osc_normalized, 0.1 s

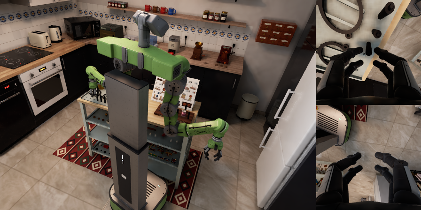R 151 -498 92, -9 -4 -100, 43 -90 0, 31, tips 18 -24 147, 18 23 146, -18 24 147, -18 -24 146. L 164 692 72, 0 0 -100, -81 -59 0, 25, tips 19 20 146, 18 -20 146, -18 -20 146, -18 20 146. Base. Camera -802 -678 1109, 68 46 -58, 59 -81 6

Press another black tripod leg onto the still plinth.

[0.000, 0.000, 0.000, 0.000, 0.000, 0.000, 0.51, 0.000, 0.000, 0.000, 0.000, 0.000, 0.000, 0.000, 0.000, 0.000, 0.000, 0.000, 0.000, 0.000, 0.000, 0.000, 0.000, 0.000, 0.000, 0.60, 0.000, 0.000, 0.000, 0.000, 0.000, 0.000, 0.000, 0.000, 0.000, 0.000, 0.000, 0.000, 0.000, 0.000, 0.000]
